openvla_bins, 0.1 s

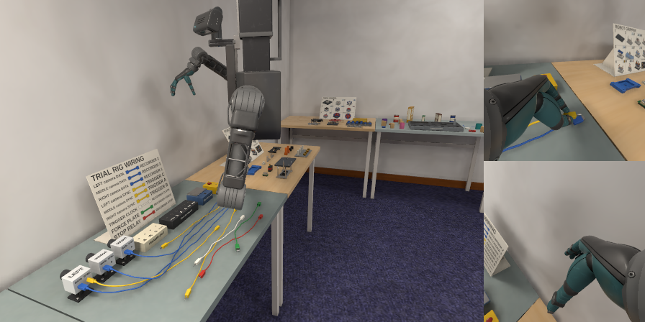R -323 -373 1629, 4 95 30, -100 3 4, 96, tips 15 -12 123, 21 106 124, 4 106 125, -13 107 122. L -22 124 1624, 36 55 76, 84 16 -51, 3, tips 16 -30 125, 17 -51 125, 7 -45 64, -10 -42 56. Base. Camera 681, -4 -95 -30

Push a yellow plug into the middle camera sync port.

128 128 128 128 128 128 255 128 128 128 128 128 128 128 128 128 128 128 128 126 129 125 128 127 129 0 128 128 128 128 128 128 128 128 128 128 128 128 128 128 128
